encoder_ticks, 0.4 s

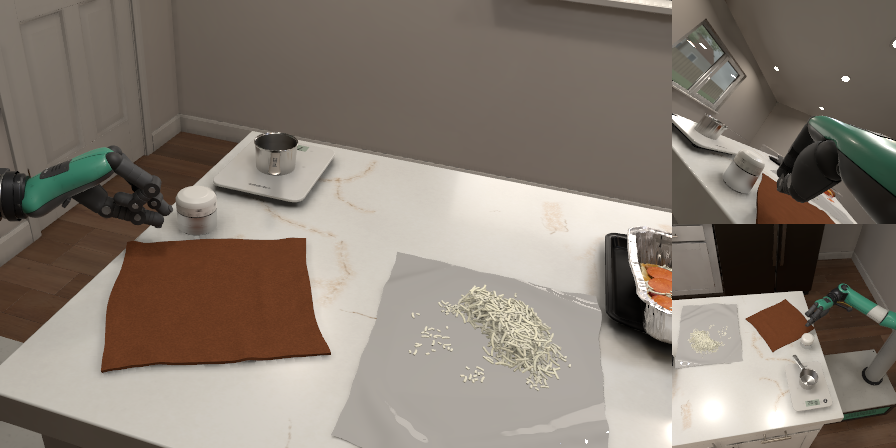R joints 44 -23 121 85 -74 -81, 469 -20 67, 67 39 -63, 55 31 77, 0, tips 19 48 153, 25 66 155, 9 55 92. Camera 904 -684 544, -21 82 -53, 96 29 7
2548,1784,3427,3020,1201,1128,0,19,48,153,25,66,155,9,55,92

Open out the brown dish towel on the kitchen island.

2468,1918,3492,2761,1147,1391,40,21,16,153,22,100,155,9,55,92
